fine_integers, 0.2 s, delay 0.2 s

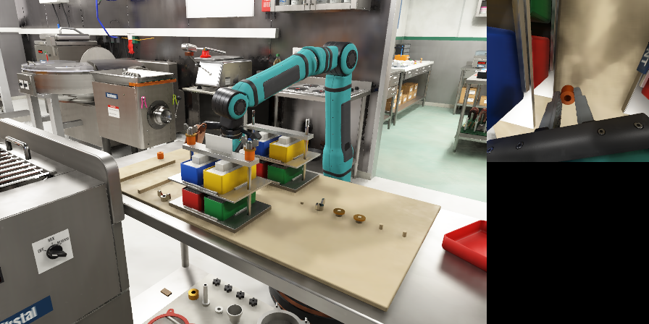R 573 -286 53, -19 -1 -98, 98 5 -19, 21. Base. Camera 1561 106 465, -88 -32 -34, -35 94 1
57251,-28597,5259,-20700,-21754,2033,2119,0,0,0

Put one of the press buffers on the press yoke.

59170,-28360,15654,-20696,-21758,2045,0,0,0,0
